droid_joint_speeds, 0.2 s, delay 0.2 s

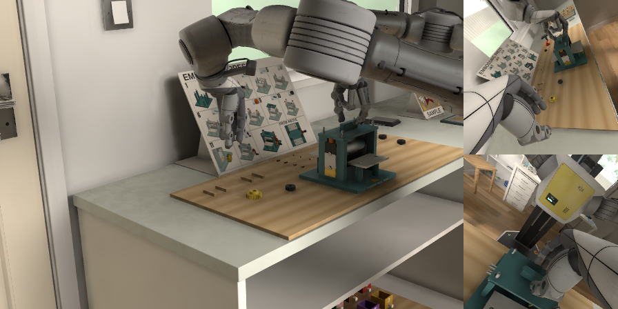R joints 94 28 -66 78 134 -109 -99, 554 8 927, -3 0 -100, -100 3 3, 32, tips 15 26 134, 26 75 136, 7 74 135, -11 43 71. L joints 101 97 -94 108 131 -56 -39, 568 402 957, 0 0 -100, -50 87 0, 29, tips 15 -28 134, 25 -74 135, 7 -74 135, -12 -74 131. Torso joints 555. Base. Camera -283 1229 1281, 69 -67 -29, -70 -71 -3

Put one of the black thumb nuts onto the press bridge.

[-0.13, 0.54, -0.05, 0.23, 0.04, 0.23, 0.24, 0.63, 0.000, 0.000, 0.000, 0.000, 0.000, 0.000, 0.000, 0.000, 0.000, 0.000, 0.000, 0.000, -0.01, 0.00, 0.00, -0.01, 0.01, 0.00, -0.02, 0.72, 0.000, 0.000, 0.000, 0.000, 0.000, 0.000, 0.000, 0.000, 0.000, 0.000, 0.000, 0.000, 0.001, 0.000, 0.000, 0.00]
